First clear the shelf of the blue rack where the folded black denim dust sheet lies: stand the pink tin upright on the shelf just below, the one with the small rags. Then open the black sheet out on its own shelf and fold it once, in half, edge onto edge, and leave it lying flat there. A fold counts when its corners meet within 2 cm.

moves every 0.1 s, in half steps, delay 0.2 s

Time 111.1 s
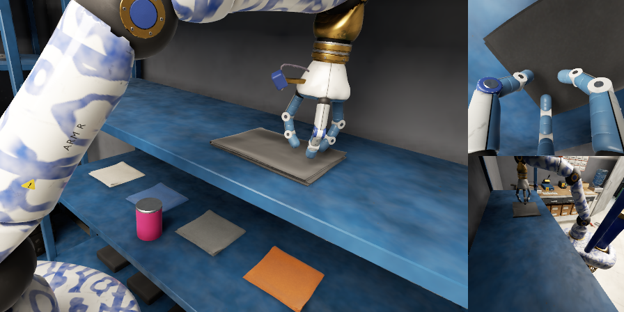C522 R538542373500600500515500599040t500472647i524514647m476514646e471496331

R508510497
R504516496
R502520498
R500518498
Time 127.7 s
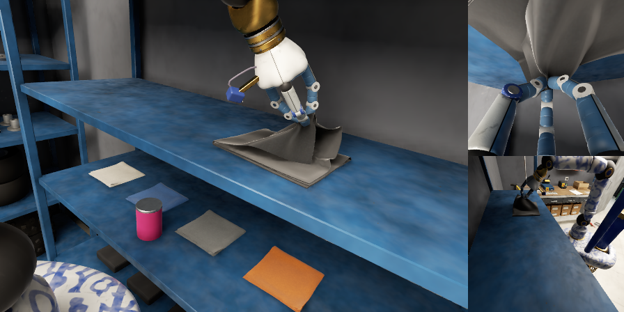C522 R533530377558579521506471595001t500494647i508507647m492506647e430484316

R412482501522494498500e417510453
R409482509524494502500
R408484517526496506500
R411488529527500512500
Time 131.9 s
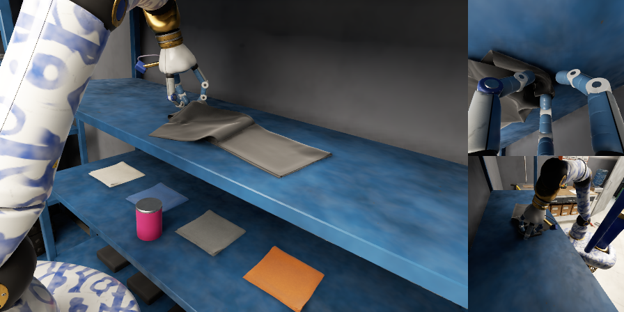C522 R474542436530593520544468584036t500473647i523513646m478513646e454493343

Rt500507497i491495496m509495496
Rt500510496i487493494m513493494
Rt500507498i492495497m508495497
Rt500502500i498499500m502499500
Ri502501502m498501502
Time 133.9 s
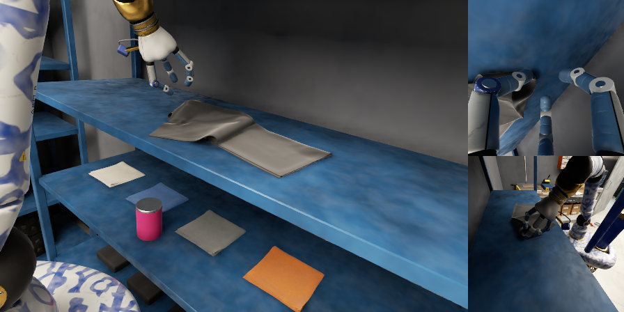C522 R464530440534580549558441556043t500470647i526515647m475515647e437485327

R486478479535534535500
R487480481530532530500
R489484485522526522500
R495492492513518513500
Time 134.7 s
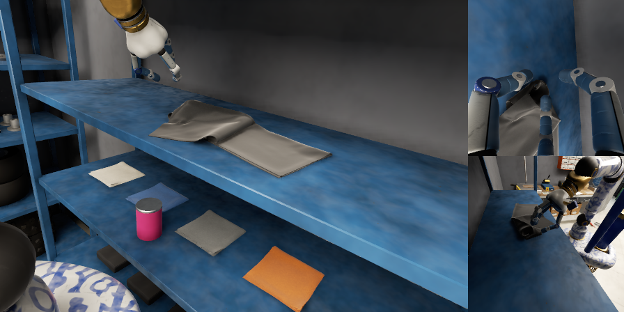C522 R460524435529569566588454509043t500470647i526515647m475515647e420484315

R518512481492496503500
R537524463481494509500
R556538446473494514500
R563548441465492517500
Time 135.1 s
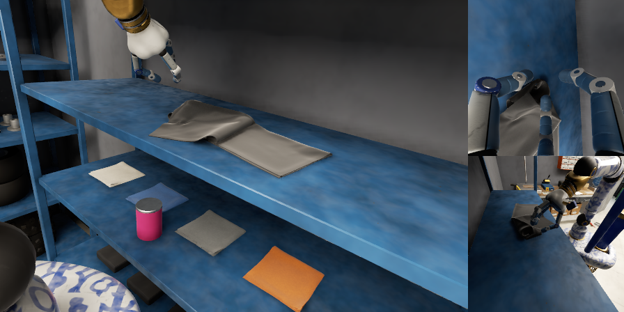C522 R462525432527572564589456513043t500471647i525515647m475515647e422484315

R552552454456492519500
R538550473448492518500
R523540490449494514500
R514530497453496512500
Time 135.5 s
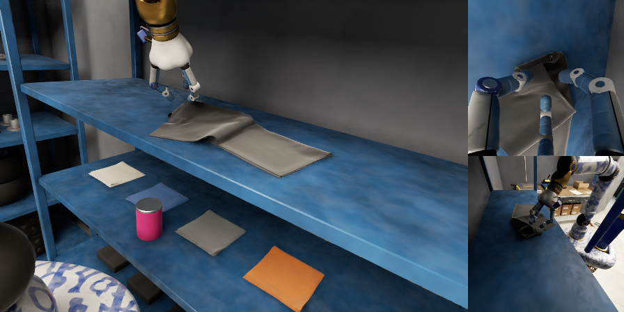C522 R473536421514589543592473527042t500471647i525515647m475515647e435484322

R508518501465500509500
R504512502477500506500
R500506500486500505500
R498506500488500505500
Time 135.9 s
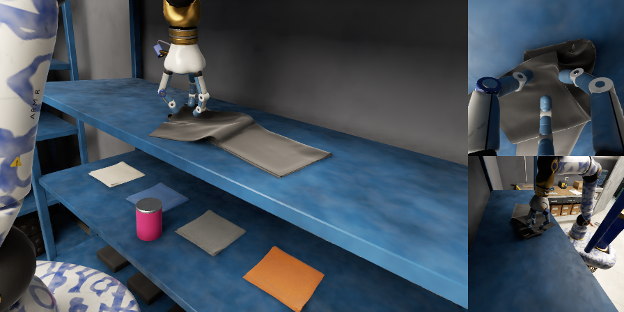C522 R476541420506599515593489535042t500471647i525515647m475515647e450488334

R502506502488500505500
R500506502490500505500
R500506500490500505500
R500506500490500503500
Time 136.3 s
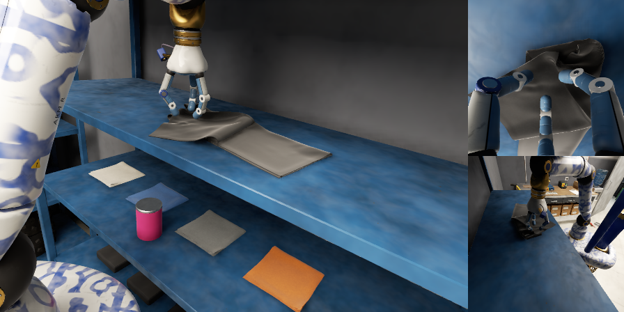C522 R475542420503600507593495536042t500471647i525515647m475515647e453490338

R502512502
R500518500496500502500
R498512498
R500504500500500500500
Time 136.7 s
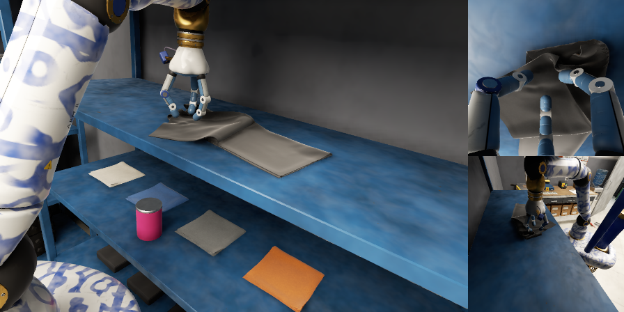C522 R476545420500600501593500536042t500471647i525515647m475515647e456493342

hold
hold
hold
R500498500
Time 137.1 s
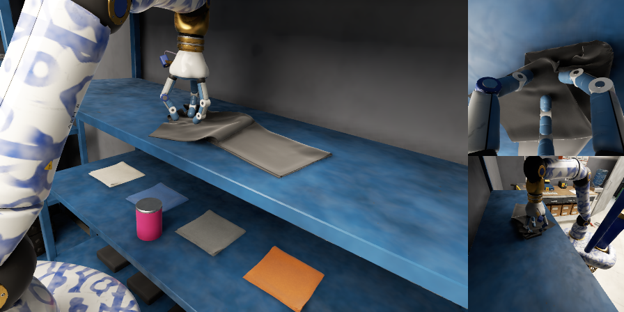C522 R475546420500600500593500536042t500471647i525515646m475515647e456492342

Ri501500501
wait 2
Rt500506500i495497500m505497500
hold
Rt500506500i495497500
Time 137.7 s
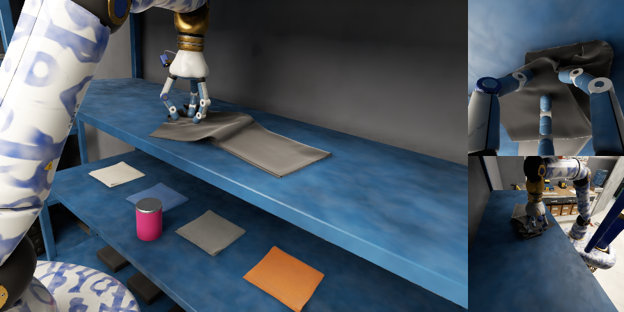C522 R475545420500600500593500536042t500471647i525515647m475515647e456493342

Rt500506500i495497500m505497500
Rt500506500i495497500m505497500
Rt500506500i495497500m505497500
Rt500506500i495497500m505497500
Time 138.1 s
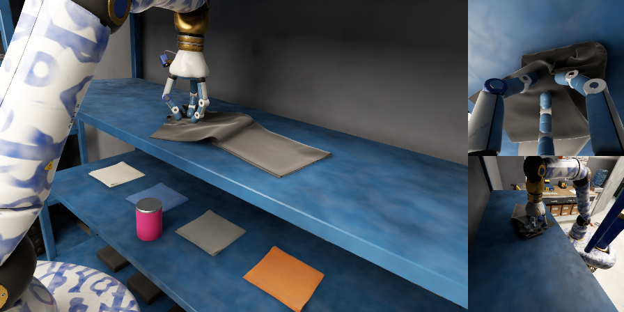C522 R475545420500600500593500536026t500481647i518511647m481511647e456493342

Rt500506500i495497500m505497500
Rt500506500i495497500m505497500
Rt500506500i495497500m505497500
Rt500506500i494497500m505497500
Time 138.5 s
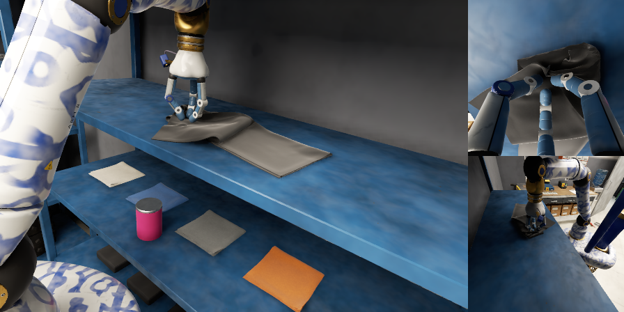C522 R475545420500600500593500536012t500488647i513508647m487507647e456493342

Rt500506499i494497499m505497499
Rt500506499i494497499m506497499
Rt500506499i494497499m505497499
Rt500506500i495496500m505497500
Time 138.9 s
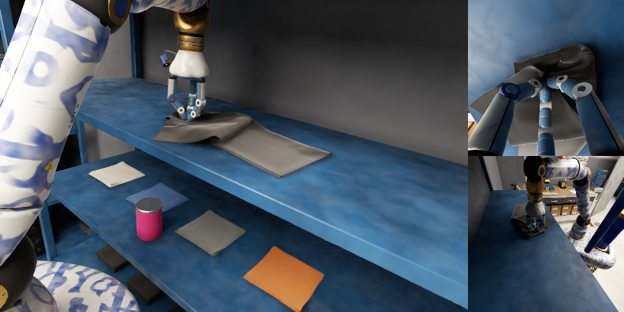C522 R475545420500600500593500536000t500494647i507505647m492505647e456493342

Ri494496499m506496499
Ri493495498m507496498
Rt500511494i488492493m512493493
Rt500524485i473483478m527484479
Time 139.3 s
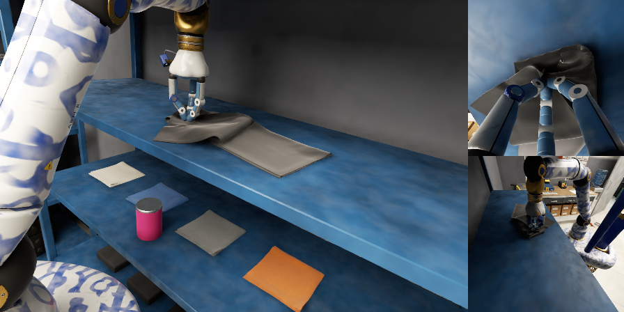C522 R475545420500600500593500536000t500495649i505505649m494505649e456493342

Rt500534474i462477461m538477462
R500496500506500498500t500536471i460475455m540476457
R498488502514502497500
R498482502520504496500
R498480504525506494500m539476457
R499482514526510496500
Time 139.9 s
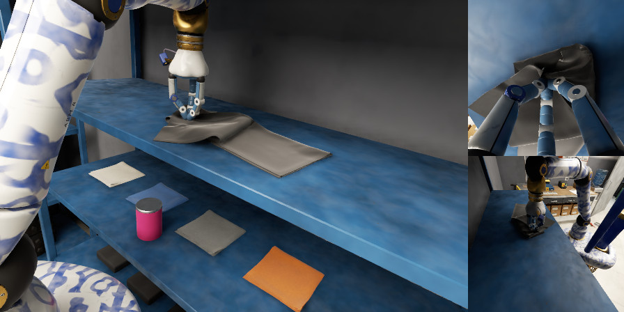C522 R475544420501600507594496535000t500497648i505505648m495505648e453490338

R500482528526516498500
R503482544526526500500
R502482556530534504500
R500484556528532504500
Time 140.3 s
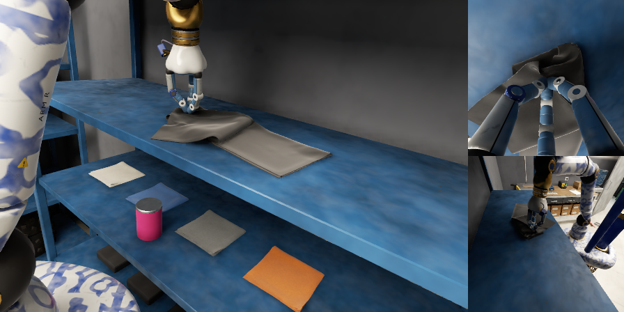C522 R475540425505597525596489524000t500497648i505505648m495505648e448488333

R500488546522526504500
R500492530516518501500
R501496514
hold
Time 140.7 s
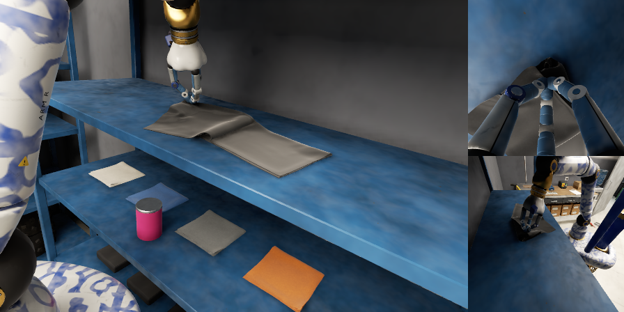C522 R475537435509592538599489504000t500497648i505505648m495505648e448488334

hold
hold
R500498496502506502500t500530476i464477462m535478463
R501498492504512506500t500508491i484488483m516489484
